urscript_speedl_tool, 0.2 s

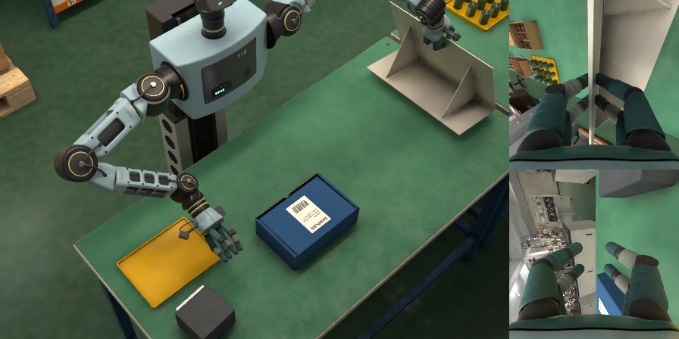R -84 1564 909, 60 40 -69, -27 92 30, 30, tips 19 -23 131, 19 23 131, -19 23 131, -19 -23 131. L 577 1433 1606, 37 87 33, -65 50 -57, 0, tips 18 7 130, 19 -6 131, -19 -6 131, -19 6 131. Base. Camera 2500, -1 80 61, 100 1 0

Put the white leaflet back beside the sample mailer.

speedl(in_tool([0.000, 0.000, 0.000, 0.00, 0.00, 0.00]), a=5) # right
rq_move(186) # right
set_thumb([0.000, 0.000, 0.000]) # right
set_index([0.000, 0.000, 0.000]) # right
set_middle([0.000, 0.000, 0.000]) # right
set_ring([0.000, 0.000, 0.000]) # right
speedl(in_tool([-0.003, -0.003, -0.020, 0.02, -0.01, 0.01]), a=5) # left
rq_move(255) # left
set_thumb([0.000, 0.000, 0.000]) # left
set_index([0.000, 0.000, 0.000]) # left
set_middle([0.000, 0.000, 0.000]) # left
set_ring([0.000, 0.000, 0.000]) # left
set_base([0.000, 0.000, 0.00])
